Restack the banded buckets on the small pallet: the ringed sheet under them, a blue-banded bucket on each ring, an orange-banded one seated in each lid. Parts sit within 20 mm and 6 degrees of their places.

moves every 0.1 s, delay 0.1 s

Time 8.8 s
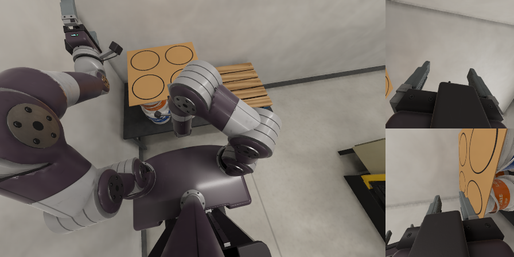C566 R473630358474509596511599494045e501557294 L412562369472476593514403479094e445536260

R501520499e500521499 L501520499e500521501
R500519499e500521499 L501519499e500521500
R500520500e500521500 L501520500e500522500
R501522500e499523500 L501521500e500522501
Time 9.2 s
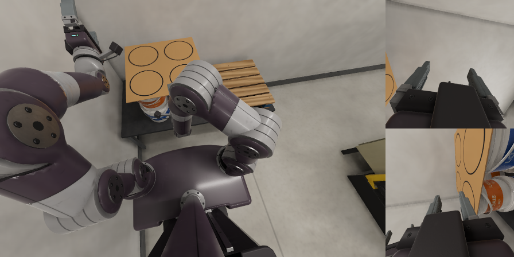C566 R473630357474509596511599494045e501557294 L412562369472476593514403479094e445536260

R501522499e500523500 L501521499e500522501
R501520499e500522499 L501520499e500521500
R501519499e500521500 L501520499e500521500
R501519500e500521500 L501519499e500521500
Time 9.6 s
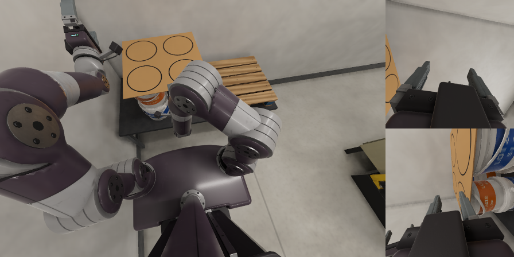C566 R473630357474509596511599494045e501557294 L412562369472476593514403479094e445536260

R501519500e500521500 L501518500e500521500
R501519500e500520499 L501518500e500521500
R501517499e502519498 L501517499e500521499
R500512499e504515497 L501512499e501518497
